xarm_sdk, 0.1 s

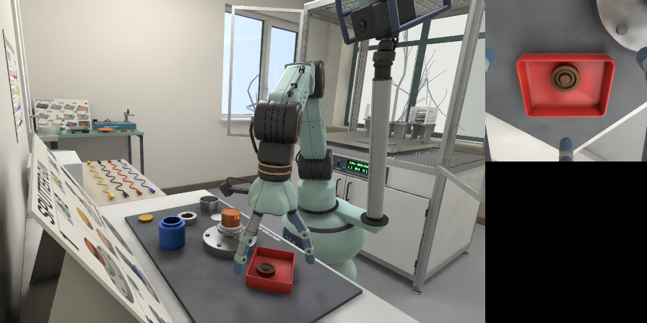R 460 291 60, 0 -1 -100, -98 -17 1, 142, tips 0 -82 147, 71 41 147, -70 41 147. Base. Camera 811 653 351, -59 -77 -23, -80 60 5
arm.set_servo_cartesian([459.6, 290.9, 59.9, 179.6, -0.6, -80.0])
arm.set_gripper_position(850)
arm.move_thumb(0.0, -82.1, 146.6)
arm.move_index(70.6, 40.6, 146.7)
arm.move_middle(-70.1, 40.6, 147.0)
base.move(0.0, 0.0, 0.0)

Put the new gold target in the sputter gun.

arm.set_servo_cartesian([459.9, 289.2, 79.1, 179.7, -0.5, -81.5])
arm.set_gripper_position(739)
arm.move_thumb(0.0, -69.3, 146.7)
arm.move_index(59.9, 34.7, 146.8)
arm.move_middle(-60.2, 34.6, 147.0)
